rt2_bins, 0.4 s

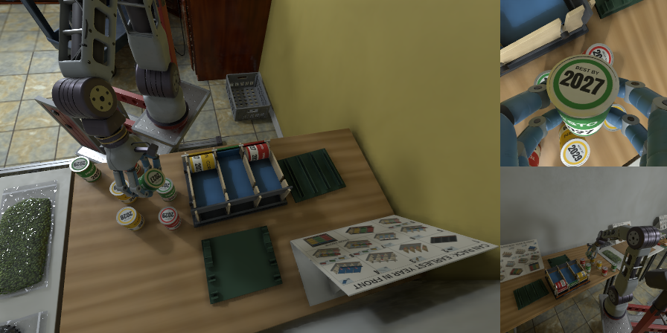R 516 -377 976, 33 -18 -93, 15 -96 24, 43, tips 19 -29 146, 18 30 146, -18 31 146, -18 -31 146. Base. Camera 791 -529 1561, -6 47 -88, 93 34 12

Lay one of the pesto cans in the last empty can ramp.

0 174 184 127 114 181 145 198 128 128 128 128 128 128 128 128 128 128 128 128 128 128 128
